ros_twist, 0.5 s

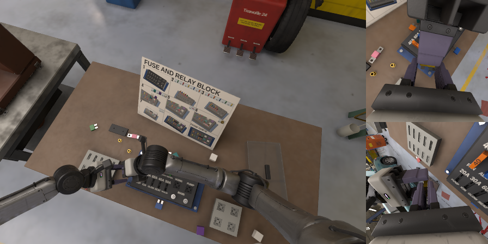R 315 180 995, 0 71 -70, 0 -70 -71, 8. L 313 208 975, 0 -70 -71, -100 0 0, 40. Base. Head -11 69. Camera 215 -11 1660, 36 -7 -93, -20 -98 0

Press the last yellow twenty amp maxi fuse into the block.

right_twist: {linear: {x: -0.015, y: -0.036, z: -0.028}, angular: {x: -0.67, y: 0.26, z: -0.38}}
right_gripper: {position: 0.000}
left_twist: {linear: {x: 0.052, y: 0.064, z: 0.024}, angular: {x: 0.13, y: 0.43, z: 0.49}}
left_gripper: {position: 0.040}
cmd_vel: {linear: {x: 0.000, y: 0.000}, angular: {z: 0.000}}
head: {pan: 0.00, tilt: 0.00}
